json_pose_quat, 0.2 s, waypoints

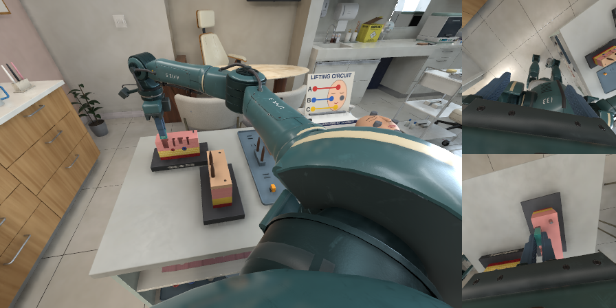R 599 -342 1030, 0 0 -100, 75 -66 0, 11. L 257 131 1387, 0 0 -100, 0 -100 0, 110. Base. Head -52 40. Camera 82 -67 1374, 47 -60 -64, -79 -62 0
{"right": {"position": [0.599, -0.342, 1.030], "rotation": [0.001, -0.912, -0.410, 0.001], "gripper": 0.011}, "left": {"position": [0.257, 0.131, 1.387], "rotation": [0.001, 1.000, 0.001, 0.000], "gripper": 0.110}, "base": [0.000, 0.000, 0.000], "head": [-0.906, 0.697]}

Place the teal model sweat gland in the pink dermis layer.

{"right": {"position": [0.599, -0.342, 1.028], "rotation": [0.001, -0.912, -0.409, 0.001], "gripper": 0.000}}
